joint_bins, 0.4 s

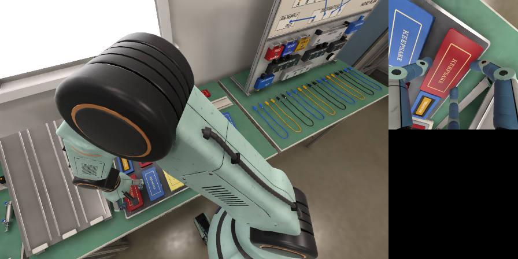R joints -49 32 114 -12 30 -29, 280 342 864, 0 0 -100, 3 100 0, 69, tips 0 -48 147, 34 21 146, -34 21 146. Torso joints 278. Base. Head -28 56. Camera 35 177 1516, 49 -26 -83, -47 -88 0

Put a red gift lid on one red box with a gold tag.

129 128 130 131 123 125 96 128 128 128 128 128 128 128 128 128 128 128 128 128 128 128
